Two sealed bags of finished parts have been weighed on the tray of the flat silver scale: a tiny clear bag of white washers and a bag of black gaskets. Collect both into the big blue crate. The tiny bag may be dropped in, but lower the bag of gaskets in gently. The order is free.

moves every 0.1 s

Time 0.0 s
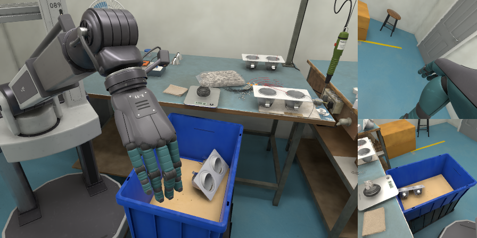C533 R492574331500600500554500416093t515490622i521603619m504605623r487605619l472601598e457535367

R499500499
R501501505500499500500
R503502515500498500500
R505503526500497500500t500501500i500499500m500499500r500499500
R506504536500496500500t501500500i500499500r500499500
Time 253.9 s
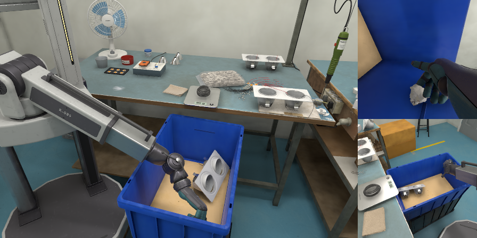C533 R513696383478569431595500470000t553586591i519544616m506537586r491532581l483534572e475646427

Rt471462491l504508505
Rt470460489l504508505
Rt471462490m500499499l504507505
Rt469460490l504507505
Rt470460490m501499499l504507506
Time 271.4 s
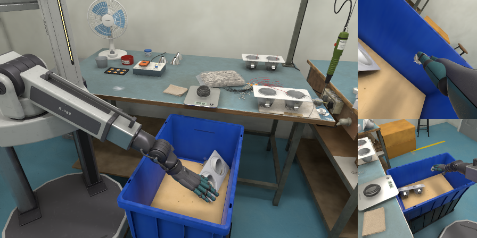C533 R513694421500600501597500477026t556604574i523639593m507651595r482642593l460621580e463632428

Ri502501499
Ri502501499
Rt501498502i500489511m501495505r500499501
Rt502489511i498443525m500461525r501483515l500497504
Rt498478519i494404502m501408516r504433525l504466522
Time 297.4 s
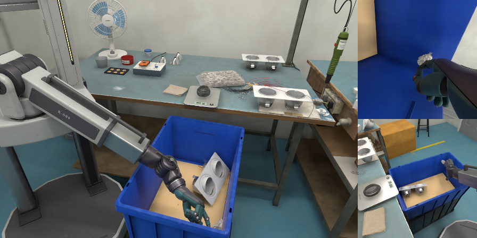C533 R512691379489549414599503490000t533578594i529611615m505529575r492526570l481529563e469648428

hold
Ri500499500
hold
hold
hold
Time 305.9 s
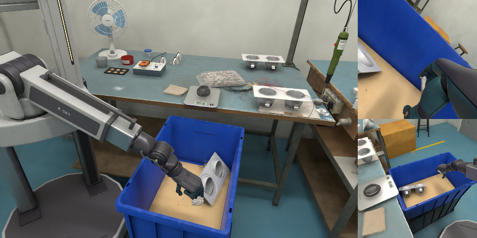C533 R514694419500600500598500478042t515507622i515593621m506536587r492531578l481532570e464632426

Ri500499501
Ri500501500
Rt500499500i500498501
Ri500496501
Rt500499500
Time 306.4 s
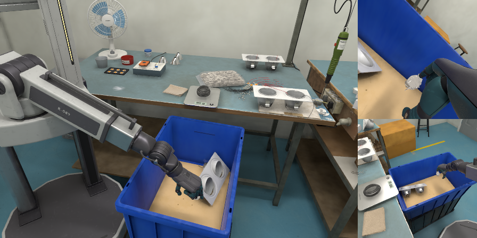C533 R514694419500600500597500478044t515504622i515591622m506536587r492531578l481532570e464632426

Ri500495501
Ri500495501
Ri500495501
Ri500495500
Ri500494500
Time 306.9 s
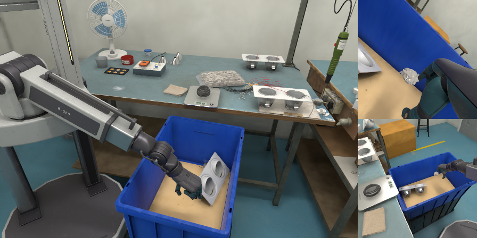C533 R514694419500600500598500478041t515503622i516583623m506536587r492531578l481532570e464632426

Ri499495500
Ri499493500
Ri499494500
Ri500495500
Ri500495500
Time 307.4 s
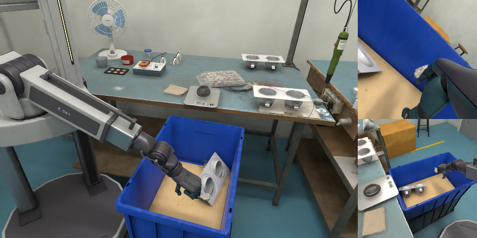C533 R514694419500600500597500478037t515503622i515574623m506536587r492531578l481532570e464632426

Ri500495500
Ri500495500
Ri500495500
Ri500495500
Ri500495499
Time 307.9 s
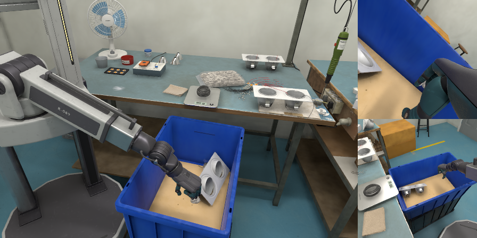C533 R514694419500600500597500478033t515503622i515566623m506536587r492531578l481532570e464632426

Ri501495499
Ri500498500
Ri500501501
hold
Ri500498500
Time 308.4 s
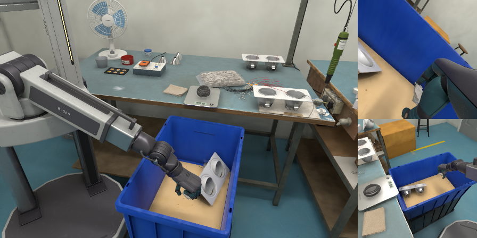C533 R514694419500600500598500478032t515503622i516564623m506536587r492531578l481532570e464632426

Ri501495499
hold
Ri501497499
Ri499503501
Ri499505501
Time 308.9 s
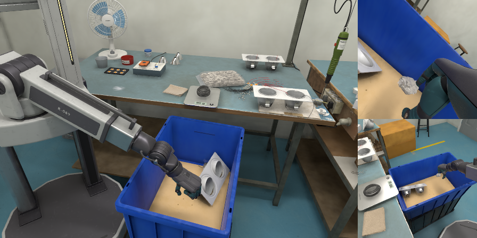C533 R514694419500600500598500478031t515503622i516562622m506536587r492531578l481532570e464632426

hold
Ri500499500
Ri501496499
Ri501495499
hold
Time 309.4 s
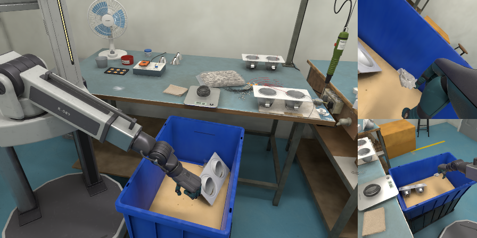C533 R514694419500600500597500478030t515503622i517560622m506536587r492531578l481532570e464632426

Ri499504501
hold
Ri499503501
Ri500497500
Ri501496499
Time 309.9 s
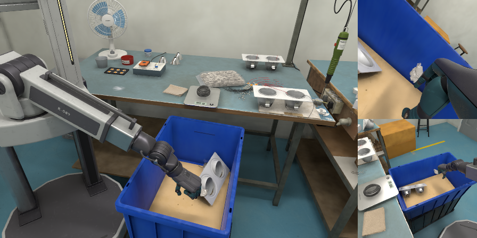C533 R514694419500600500598500478031t515503622i516562622m506536587r492531578l481532570e464632426

Ri501495499
hold
Ri499504501
hold
Ri499502501
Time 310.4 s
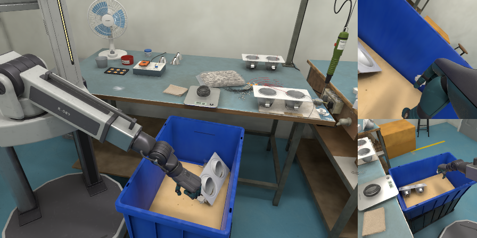C533 R514694419500600500598500478031t515503622i516562622m506536587r492531578l481532570e464632426

Ri501496499
hold
hold
Ri499505501
Ri499506501
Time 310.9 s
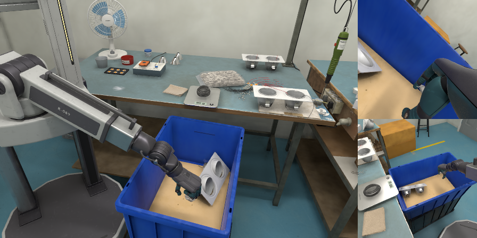C533 R514694419500600500597500478030t515503622i516561622m506536587r492531578l481532570e464632426

hold
hold
Ri500501500
Ri499501500
hold
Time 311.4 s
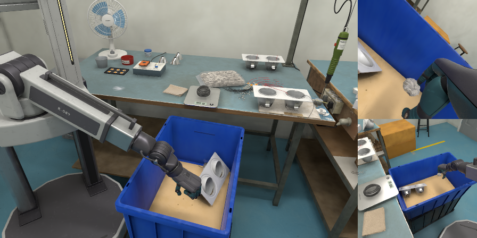C533 R514694419500600500597500478032t515503622i516565622m506536587r492531578l481532570e464632426

Ri500501501
Ri500501500
Rt500506500i500499500
Rt500501500i500502500
Rt500503500i500498500
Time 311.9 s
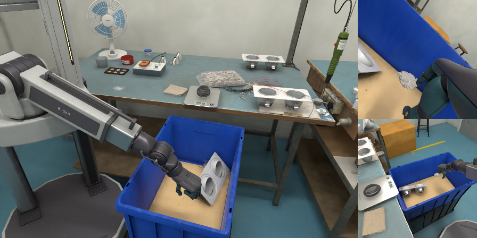C533 R514694419500600500598500478030t515506622i516566623m506536587r492531578l481532570e464632426

Rt500504500
Rt500506500i500498500
Rt500506500i500497500
Rt500506500i501496499
Rt500506500i501495499
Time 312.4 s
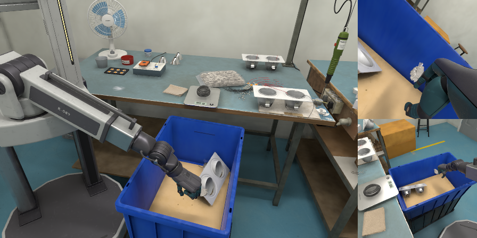C533 R514694419500600500598500478019t515514622i516560622m506536587r492531578l481532570e464632426

Rt500506500i499517501
Rt500500499i499526501
Rt500495500i499530499
Rt500492500i500520498
Ri500504499
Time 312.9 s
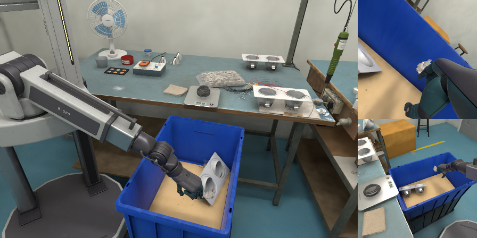C533 R514694419500600500597500478037t515512622i515592622m506536587r492531578l481532570e464632426

Ri500495501
Ri500493501
hold
hold
hold
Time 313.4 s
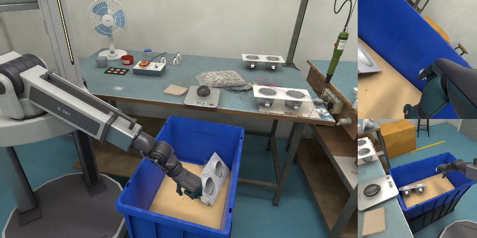C533 R514694419500600500598500478036t515510622i516585623m506536587r492531578l481532570e464632426

hold
hold
hold
hold
hold
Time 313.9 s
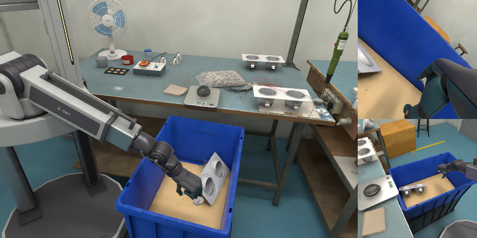C533 R514694419500600500598500478036t515510622i516585623m506536587r492531578l481532570e464632426

hold
hold
hold
hold
Ri499500500
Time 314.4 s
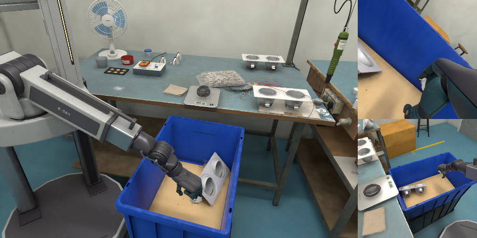C533 R514694419500600500598500478036t515510622i515585623m506536587r492531578l481532570e464632426

hold
hold
Ri500499500
hold
hold
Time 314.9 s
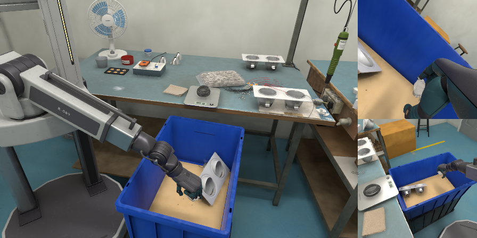C533 R514694419500600500597500478035t515510622i515585623m506536587r492531578l481532570e464632426

hold
hold
hold
hold
hold
